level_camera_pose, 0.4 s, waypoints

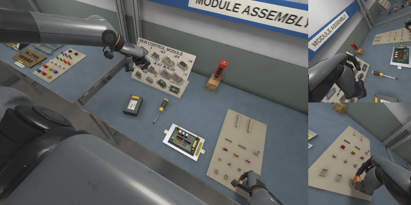R 409 732 46, -3 100 -6, 71 7 70, 4, tips 15 32 123, 25 61 125, 6 44 64, -13 42 57. L -76 426 471, 0 100 0, -93 0 -36, 16, tips 18 -24 108, 26 -69 109, 6 -44 75, -13 -40 67. Base. Head 29 56. Camera 1650, 0 83 56, 100 0 0
R602683262497600494571507570004t500500500i500500500m500500500r500500500 L481606368500600500407500464016t500500500i500500500m500500500r500500500 B500500500 E500500

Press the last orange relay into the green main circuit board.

R592673272497600494572506569000t505519494i498480492m500501499r500501499 Li500501500 E499500
